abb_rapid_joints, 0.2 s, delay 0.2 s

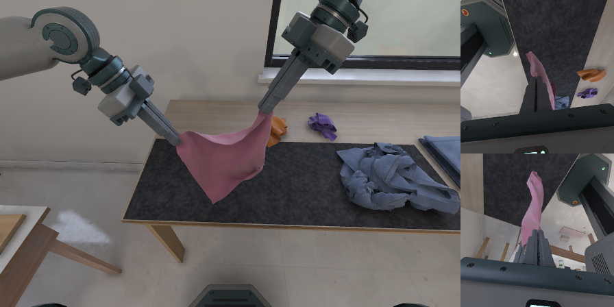R joints 140 36 -128 113 -28 54 121, 482 -77 394, -14 49 -86, -96 -26 0, 2. L joints 100 54 -85 126 111 -71 -19, 474 137 304, -1 -46 -89, 100 -2 0, 2. Torso joints 717. Base. Head 0 49. Camera 133 1 639, 66 0 -75, 0 -100 0
T_ROB_R: MoveAbsJ [140.2,35.8,-128.4,113.4,-27.7,54.4,120.8], vmax, fine, tool0;
T_ROB_R: g_MoveTo 1.8;
T_ROB_L: MoveAbsJ [100.2,53.8,-84.7,125.9,111.3,-71.0,-19.0], vmax, fine, tool0;
T_ROB_L: g_MoveTo 1.9;
Set_torso [717.2];
Set_base [0.0,0.0,0.0];
Set_head [0.0,48.8];

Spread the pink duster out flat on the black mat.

T_ROB_R: MoveAbsJ [135.4,41.2,-126.9,115.9,-31.0,53.2,119.3], vmax, fine, tool0;
T_ROB_R: g_MoveTo 0.0;
T_ROB_L: MoveAbsJ [111.3,44.7,-87.6,120.4,114.1,-88.2,-14.3], vmax, fine, tool0;
T_ROB_L: g_MoveTo 0.0;
